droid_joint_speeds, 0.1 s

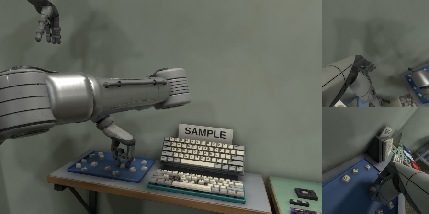R joints 78 60 -88 113 74 -107 162, 603 -330 20, 0 0 -100, -5 -100 0, 4, tips 16 37 134, 17 66 135, 6 47 79, -11 43 70. L joints 120 35 -64 73 -97 99 -116, 584 -67 441, 0 0 -100, -100 0 0, 104, tips 9 10 133, 25 -112 135, 6 -113 135, -11 -113 131. Torso joints 667. Base. Camera -398 -495 407, 98 4 -17, 5 -100 6

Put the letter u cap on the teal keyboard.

[0.02, 0.02, 0.02, 0.02, 0.03, -0.03, 0.00, 1.00, 0.000, 0.000, 0.000, 0.000, 0.000, 0.000, 0.000, 0.000, 0.000, 0.000, 0.005, -0.009, 0.00, 0.00, 0.00, 0.00, 0.00, 0.00, 0.00, 0.00, 0.000, 0.000, 0.000, 0.000, 0.000, 0.000, 0.000, 0.000, 0.000, 0.000, 0.000, 0.000, 0.000, 0.000, 0.000, 0.00]
